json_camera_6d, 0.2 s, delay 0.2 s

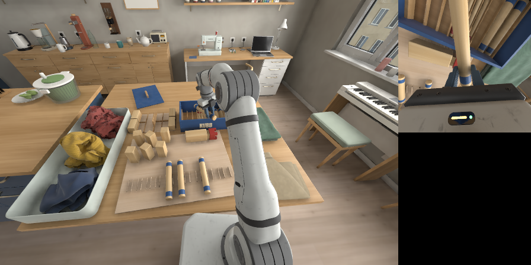R 66 -109 854, 18 71 68, 79 -52 33, 29. Base. Head 3 46. Camera 1542, 0 -70 -72
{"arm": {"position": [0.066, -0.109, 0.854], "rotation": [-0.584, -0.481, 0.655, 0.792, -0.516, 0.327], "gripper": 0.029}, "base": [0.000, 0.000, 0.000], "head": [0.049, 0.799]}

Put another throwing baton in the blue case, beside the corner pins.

{"arm": {"position": [0.093, -0.154, 0.907], "rotation": [-0.167, -0.647, 0.744, 0.961, -0.274, -0.023], "gripper": 0.000}, "base": [0.000, 0.000, 0.000], "head": [0.048, 0.799]}
